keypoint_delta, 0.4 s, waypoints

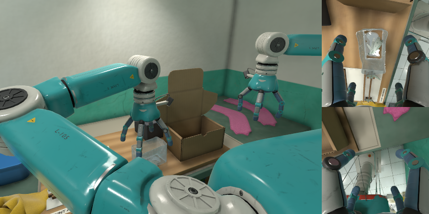R 324 252 600, 0 100 0, 85 0 -52, 100, tips 0 -57 123, 57 0 123, 0 57 123, -57 0 123. L -46 306 507, 0 100 0, 98 0 -18, 126, tips 0 73 123, 73 0 123, 0 -72 123, -73 0 123. Base. Camera 415, 0 37 93, 100 0 0

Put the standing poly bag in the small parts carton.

R500500500496499502504499498t500500500i500500500m500500500r500500500 L505529509473501506528501494t500484501i480500500m500519500r519500500
